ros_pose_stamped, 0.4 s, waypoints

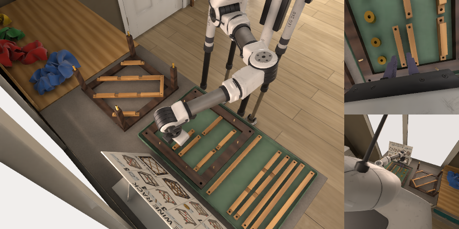R 714 199 58, -26 -1 -97, -1 100 0, 25. Base. Camera 1024 527 934, -35 -41 -84, -72 70 -4
pose: {position: {x: 0.7140, y: 0.1992, z: 0.0582}, orientation: {x: 0.004, y: -0.991, z: 0.003, w: 0.131}}
gripper: {position: 0.0251}
base: {forward: 0.0000, left: 0.0000, turn_left: 0.000}

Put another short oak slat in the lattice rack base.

pose: {position: {x: 0.7136, y: 0.1985, z: 0.0551}, orientation: {x: 0.005, y: -0.992, z: 0.001, w: 0.130}}
